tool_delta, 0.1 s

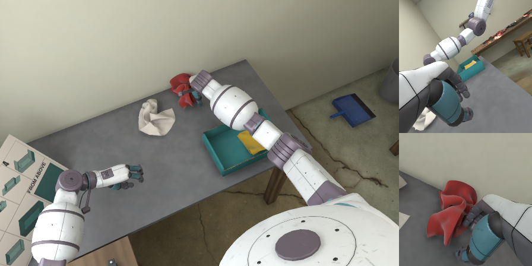R -50 1242 954, 6 100 -3, -18 4 98, 52, tips 21 22 153, 30 94 155, 6 94 155. L -297 1174 496, 37 91 19, -81 42 -42, 25, tips 21 -36 153, 30 -80 155, 6 -80 155. Base. Camera 2007, -3 85 52, 100 4 0

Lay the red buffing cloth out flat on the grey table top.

R501499502500500500501t500500500i500499500 L500500500500500500499t500500500i500501500m500501500 B500500500
